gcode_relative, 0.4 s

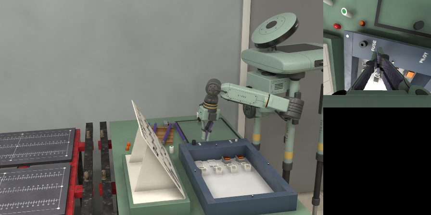R 623 141 932, 12 -8 -99, -99 6 -13, 0. Base. Camera 1518 1678 1675, -38 -87 -32, -91 41 -2

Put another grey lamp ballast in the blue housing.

G91 G1 X-0.3 Y-106.9 Z7.9 A1.1 B1.8 C17.5 S40.0
